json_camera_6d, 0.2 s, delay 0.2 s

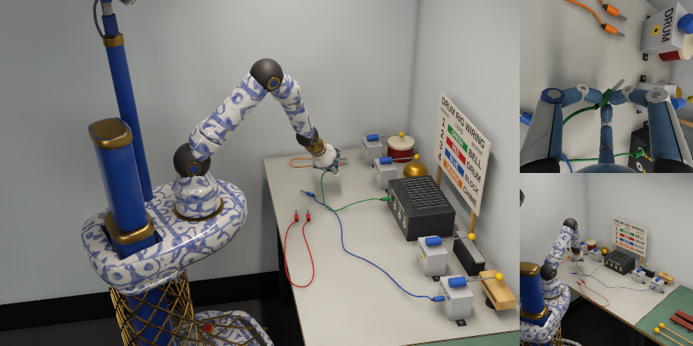R 271 -17 2102, 46 42 78, 89 -14 -44, 12, tips 0 -15 132, 10 6 131, -13 8 132. Base. Camera 1188, -6 -85 -53
{"arm": {"position": [0.271, -0.017, 2.102], "rotation": [0.081, -0.896, 0.436, 0.885, -0.136, -0.445], "gripper": 0.012, "thumb": [0.000, -0.015, 0.132], "index": [0.010, 0.006, 0.131], "middle": [-0.013, 0.008, 0.132]}, "base": [0.000, 0.000, 0.000]}

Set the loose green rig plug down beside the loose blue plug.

{"arm": {"position": [0.223, -0.030, 2.093], "rotation": [-0.161, -0.860, 0.484, 0.946, -0.274, -0.171], "gripper": 0.000, "thumb": [0.000, -0.010, 0.129], "index": [0.007, 0.004, 0.128], "middle": [-0.007, 0.003, 0.128]}, "base": [0.000, 0.000, 0.000]}
